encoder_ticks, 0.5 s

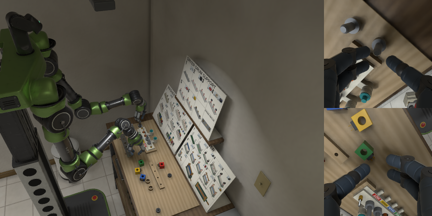R joints -26 -3 112 -34 -87 -124, 455 -104 125, 0 0 -100, -82 57 0, 22, tips 0 -20 146, 12 20 146, -12 20 146. L joints -4 14 85 -21 -72 -142, 592 216 85, -9 -6 -99, 83 54 -11, 22, tips 0 20 146, 12 -19 147, -12 -19 147. Torso joints 759. Base. Camera 172 -1090 1353, 31 70 -65, 92 -38 4
1747,2009,3324,1657,1054,642,22,0,-20,146,12,20,146,-12,20,146,2006,2208,3020,1815,1228,436,22,0,20,146,12,-19,147,-12,-19,147,759,0,0,2048

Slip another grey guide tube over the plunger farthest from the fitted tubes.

1747,2009,3324,1657,1054,642,23,0,-20,146,12,20,147,-12,20,146,2009,2207,2968,1809,1279,453,3,0,10,146,12,-9,147,-12,-9,147,759,0,0,2048
